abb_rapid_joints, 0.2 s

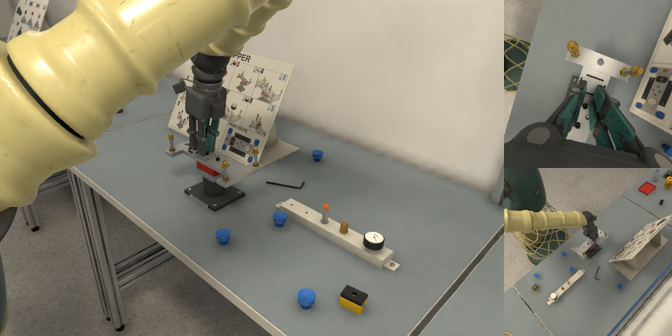R joints 126 31 42 114 -64 -44 -17, 681 -78 131, 4 20 -98, 98 -22 0, 16. Torso joints 642. Camera -61 -647 576, 76 44 -48, 50 -87 -1
MoveAbsJ [126.1,30.8,42.0,113.7,-64.1,-44.1,-17.2], vmax, fine, tool0;
g_MoveTo 16.1;
Set_torso [642.5];

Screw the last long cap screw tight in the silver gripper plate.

MoveAbsJ [121.7,33.6,47.8,111.8,-62.7,-51.3,-41.5], vmax, fine, tool0;
